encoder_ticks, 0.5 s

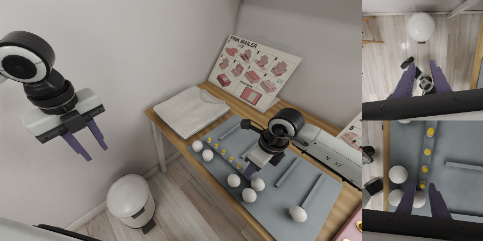R joints 54 35 -67 98 -117 95 4, 451 -166 53, -1 1 -100, 79 -62 -1, 31. L joints 101 77 -93 133 97 -94 -64, 319 303 224, 0 0 -100, 86 -51 0, 36. Torso joints 378. Base. Camera 148 19 588, 67 16 -73, 23 -97 0
2668,2450,1291,3164,711,3125,2090,31,3201,2929,987,3564,3154,978,1316,36,378,0,0,2048

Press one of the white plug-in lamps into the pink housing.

2653,2446,1280,3149,695,3101,2083,31,3201,2929,987,3564,3154,978,1316,36,378,0,0,2048
